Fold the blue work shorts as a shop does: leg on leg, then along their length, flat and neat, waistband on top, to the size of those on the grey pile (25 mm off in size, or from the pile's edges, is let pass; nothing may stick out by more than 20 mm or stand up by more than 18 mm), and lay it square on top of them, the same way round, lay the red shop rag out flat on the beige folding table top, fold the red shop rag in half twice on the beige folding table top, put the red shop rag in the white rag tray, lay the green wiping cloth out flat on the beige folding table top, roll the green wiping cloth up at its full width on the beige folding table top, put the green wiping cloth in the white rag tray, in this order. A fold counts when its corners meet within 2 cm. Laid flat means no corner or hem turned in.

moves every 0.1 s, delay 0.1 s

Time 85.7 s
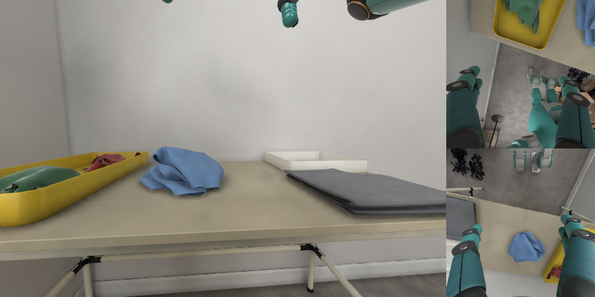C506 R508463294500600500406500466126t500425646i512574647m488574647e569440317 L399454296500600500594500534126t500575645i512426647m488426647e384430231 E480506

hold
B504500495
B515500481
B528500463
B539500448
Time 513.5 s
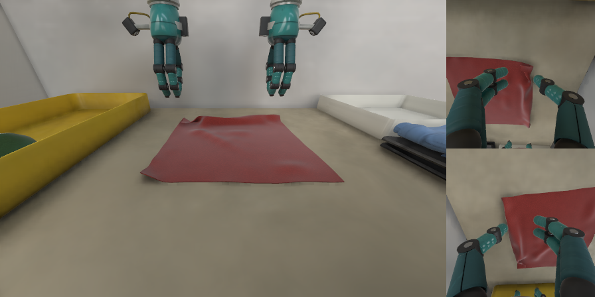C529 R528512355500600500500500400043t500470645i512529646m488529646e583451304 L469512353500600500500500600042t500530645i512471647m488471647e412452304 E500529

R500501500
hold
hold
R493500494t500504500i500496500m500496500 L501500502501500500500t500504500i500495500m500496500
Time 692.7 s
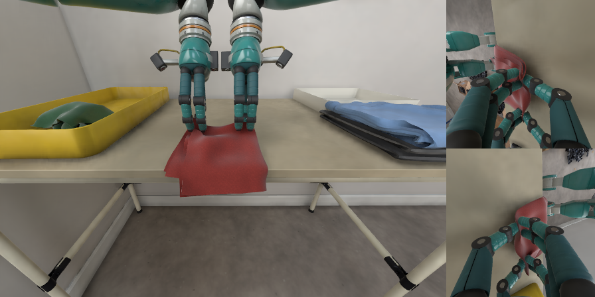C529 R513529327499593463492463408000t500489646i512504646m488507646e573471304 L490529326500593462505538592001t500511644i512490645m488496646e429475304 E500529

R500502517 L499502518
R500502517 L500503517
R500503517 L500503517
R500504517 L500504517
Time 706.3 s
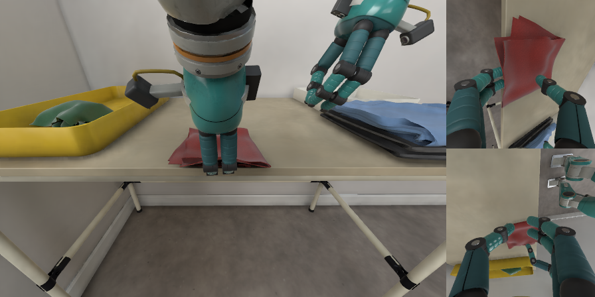C529 R541515318466594499491496400020t500481645i512518647m488518647e623461277 L500531308500584555493446584050t500534646i512467647m488467646e433468306 E500529

L500495503
L500496503
L500496502
hold
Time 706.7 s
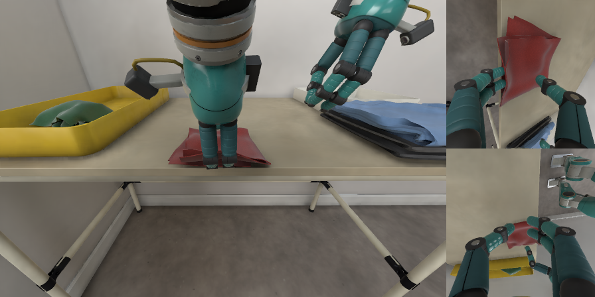C529 R541515318466594499491496400020t500481645i512518647m488518647e623461277 L500529309500584554493446584050t500534646i512467647m488467646e432467306 E500529

hold
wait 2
L500502498t500492500i500508500m500507500
L500504496t500498499i500501499m500501500
L500505496t500494498i500505499m500504499
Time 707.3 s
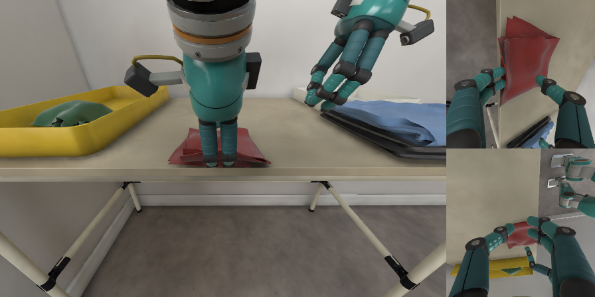C529 R541515318466594499491496400020t500481645i512518647m488518647e623461277 L500529309500584555493446584048t500533646i512468647m488468646e432466306 E500529

L500504496t500494500i500505500m500505500
L500502497t500496500i500504500m500505500
Lt500497501i500504501
Lt500497500i500505500m500504500
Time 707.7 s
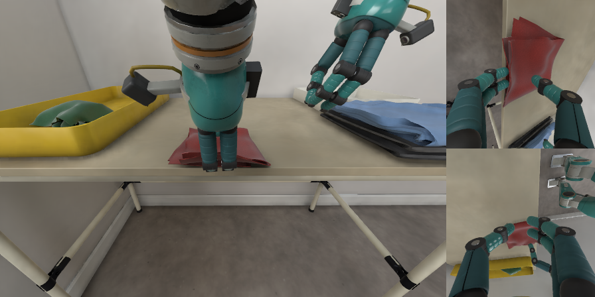C529 R541515318466594499491496400020t500481645i512518647m488518647e623461277 L500531307500584555493446584035t500526645i512473646m488474646e433468306 E500529

Lt500497500m500504500
Lt500495499i500504499
Lt500499500i500502500
L501501499t500496499i500503499m500502499
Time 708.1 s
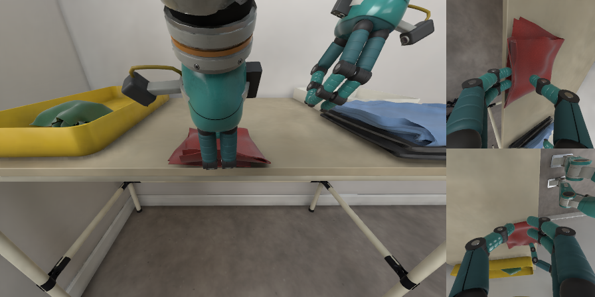C529 R541515318466594499491496400020t500481645i512518647m488518647e623461277 L500531307500584555493446584028t500523645i512478646m488478646e433468306 E500529

L502504495500499500500t500497500i500503500m500503500
L502506492i500504500m500504500
L501504495t500497501i500504501m500503501
Lt500497501i500504501m500504501
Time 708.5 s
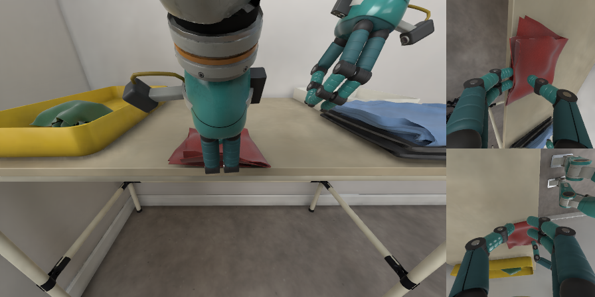C529 R542515318466594499491496400020t500481645i512518647m488518647e623461277 L501532305500584555492446584022t500519645i512481646m488480646e435469306 E500529

L500500500499500500500t500496500i500505500m500504500
Lt500495500i500506500m500505500
Lt500495500i500506500m500506500
Lt500495500i500505500m500505500
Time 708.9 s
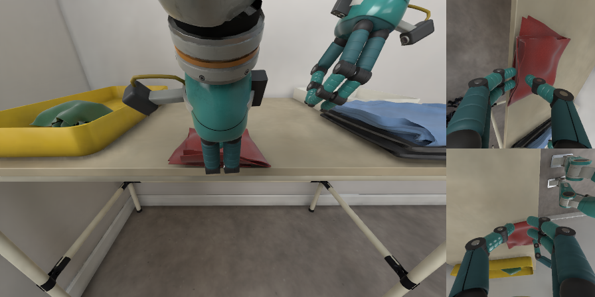C529 R541515318466594499491496400020t500481645i512518647m488518647e623461277 L501532305500584554492446584013t500515645i512486647m488485647e435469306 E500529

Lt500495500i500506500m500505500
Lt500495500i500506500m500506500
Lt500495500i500506500
Lt500495500i500506500m500506500
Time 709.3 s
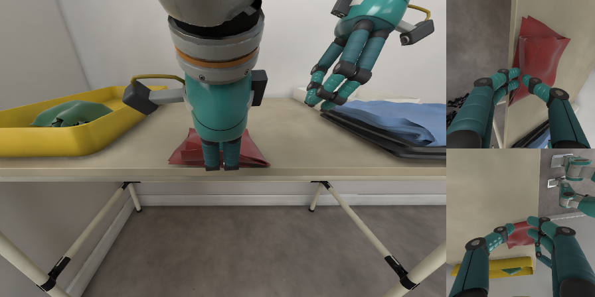C529 R541515318466594499491496400020t500481645i512518647m488518647e623461277 L501532305500584554492446584001t500509645i512492647m488490647e435469306 E500529

Lt500494499i500508499m500507499
Lt500498499m500507499
Lt500494498i500507497m500505498
Lt500488495i500511495m500509496
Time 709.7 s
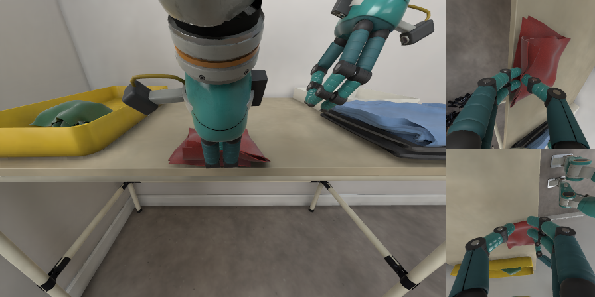C529 R541515318466594499491496400020t500481645i512518647m488518647e623461277 L501532305500584554492446584000t500510647i512494649m488494648e435469306 E500529

Lt500482492i500515493m500512494
Lt500480490i500517492m500514493
hold
Lt500483491
hold
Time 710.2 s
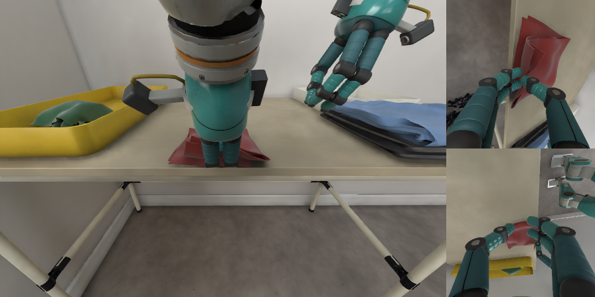C529 R541515318466594499491496400020t500481645i512518647m488518647e623461277 L501532305500584554492446584000t500507646i512495648m488495647e435469306 E500529

hold
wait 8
L499495502499500500500
L499490504497500500500
L499484507496500500500
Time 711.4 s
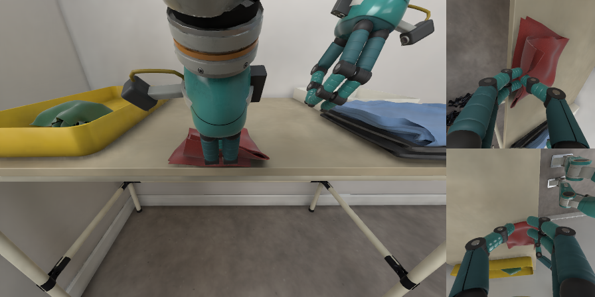C529 R541515318466594499491496400020t500481645i512518647m488518647e623461277 L501531306500585553493447585000t500507646i512495648m488495647e435469306 E500529

L499480510495500500500
L500478512494501500500
L500479513493501500500
L499479516492500500500
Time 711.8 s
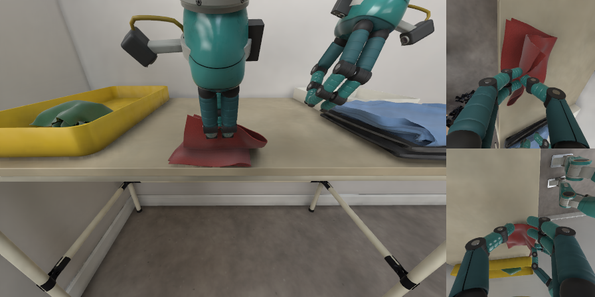C529 R541515318466594499491496400020t500481645i512518647m488518647e623461277 L501522310500589545493455589000t500507646i512495648m488495647e430463305 E500529

L499480518492500500500
L499481520491500500500
L498482523491500500500
L499483524491500500500
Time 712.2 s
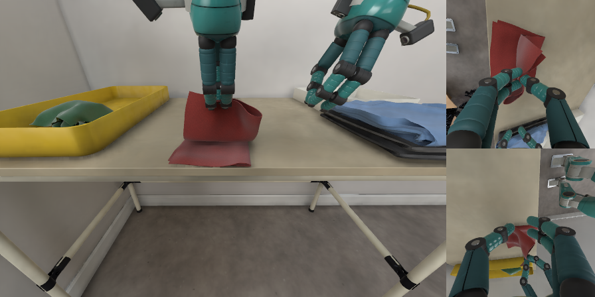C529 R542515318466594499491496400020t500481645i512518647m488518647e623461277 L500514318500594533493467594000t500507646i512495648m488495647e426457304 E500529

L499483522492500500500
L500482519492500500500
L500481516492500500500
L499479513493500500500
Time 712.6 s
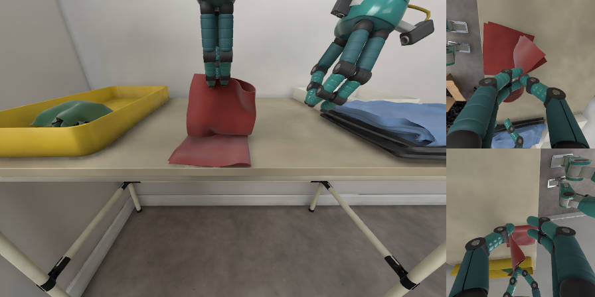C529 R542515318466594499491496400020t500481645i512518647m488518647e623461277 L500506327500598520493480598000t500507646i512495648m488495647e426454304 E500529

L498477511495500500500
L499476509496500500500e506486499
L500475508495500500500
L499474506495500500500
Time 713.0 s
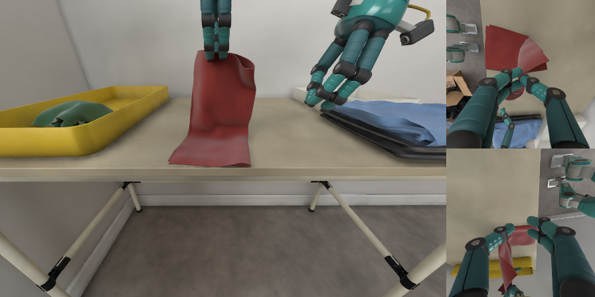C529 R541515318466594499491496400020t500481645i512518647m488518647e623461276 L499496331500599512493488599000t500507646i512495648m488495647e428450304 E500529

L498474505496500500500
L498475503497500500500
L499475501497500501500
Re500499500 L500475499497500501500e506480496
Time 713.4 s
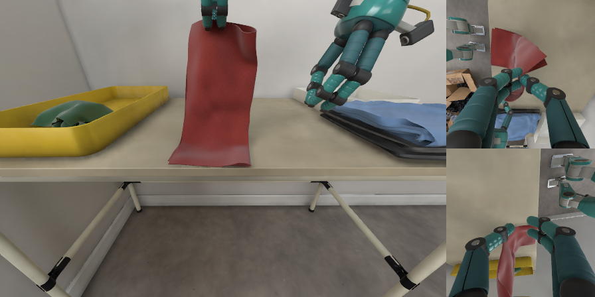C529 R541515318466594499491496400020t500481645i512518647m488518647e623461276 L499485333500600506493494600000t500507646i512495648m488495647e431445303 E500529

L500475497e503475493
L498475496499500500500
L498476495498500500500e501481493
L498476493e501478492
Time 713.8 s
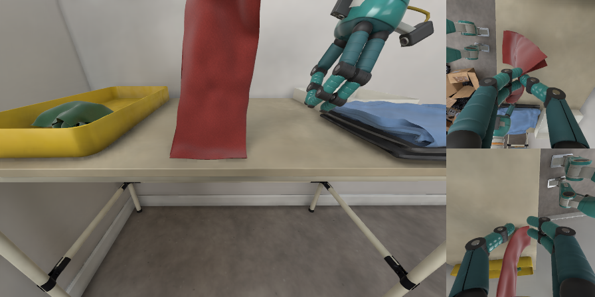C529 R541515318466594499491496400020t500481645i512518647m488518647e623461276 L498474332499600503494497600000t500507646i512495648m488495647e433436301 E500529

L499477492499500500500
L499482493498500500500e501487494
L500488495
L500494497
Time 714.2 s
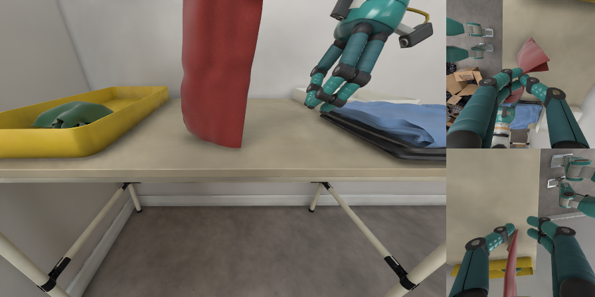C529 R541516318466594499491496400020t500481645i512518647m488518647e623461276 L498465328499600500494500600000t500507646i512495648m488495647e433429298 E500529

hold
L500500500
hold
hold
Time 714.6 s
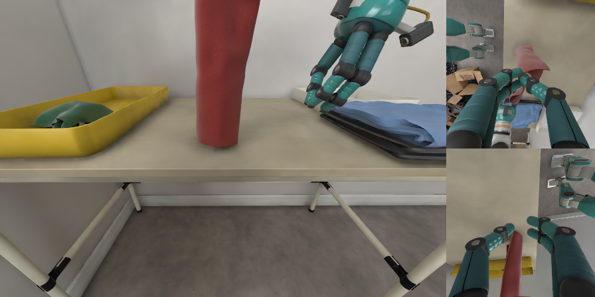C529 R541515318466594499491496400020t500481645i512518647m488518647e623461276 L498464328499600500494500600000t500507646i512495648m488495647e433428297 E500529

hold
hold
hold
hold
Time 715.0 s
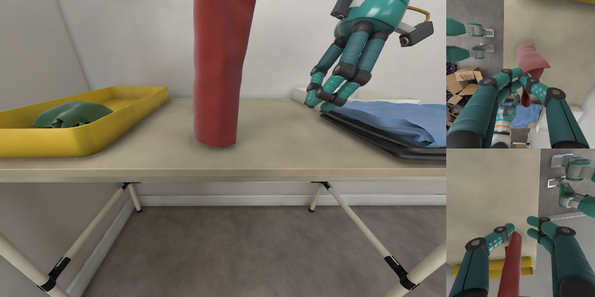C529 R541515318466594499491496400020t500481645i512518647m488518647e623461276 L498464328499600500494500600000t500507646i512495648m488495647e433428297 E500529

hold
hold
hold
hold
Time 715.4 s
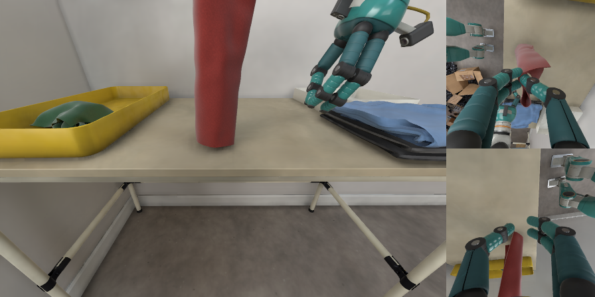C529 R542515318466594499491496400020t500481645i512518647m488518647e623461276 L498464328499600500494500600000t500507646i512495648m488495647e433428297 E500529

hold
hold
hold
hold
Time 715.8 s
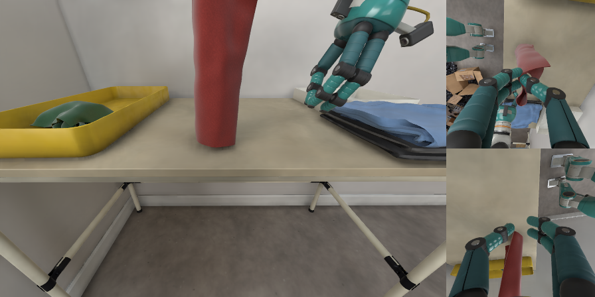C529 R542515318466594499491496400020t500481645i512518647m488518647e623461276 L498464328499600500494500600000t500507646i512495648m488495647e433428297 E500529

hold
hold
hold
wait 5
R503499501 L498500501500497500500
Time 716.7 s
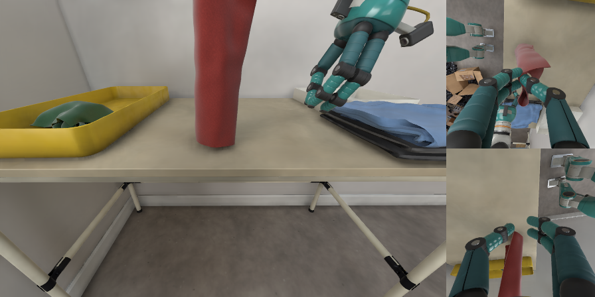C529 R541515318466594499491496400020t500481645i512518647m488518647e623461276 L498464328499600500494500600000t500507646i512495648m488495647e433428297 E500529

R506498503 L496499502500494500500
R508497504500500499500 L494499503500492500500
R510497505 L493500504500490500500
R512497506500500499500 L492501504500487500500e493497497
